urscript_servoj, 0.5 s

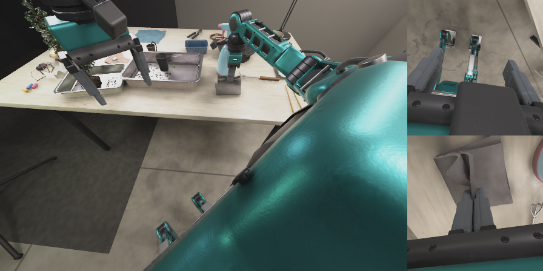R joints 40 57 -22 72 59 -102 131, 461 -515 68, 0 0 -100, 70 -71 0, 6. L joints 107 1 -88 82 -73 94 -98, 403 -76 256, 0 0 -100, 0 -100 0, 94. Torso joints 130. Camera 95 -46 442, 43 -36 -83, -64 -77 0
servoj([0.6953, 1.0004, -0.3909, 1.2506, 1.0343, -1.7731, 2.2945]) # right
rq_move(238) # right
servoj([1.8671, 0.0179, -1.5430, 1.4271, -1.2823, 1.6441, -1.7172]) # left
rq_move(0) # left
set_torso([0.130])

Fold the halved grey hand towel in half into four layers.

servoj([0.7204, 0.9889, -0.4054, 1.2084, 1.0197, -1.7612, 2.2419]) # right
rq_move(243) # right
servoj([1.8665, 0.0176, -1.5431, 1.4261, -1.2820, 1.6443, -1.7179]) # left
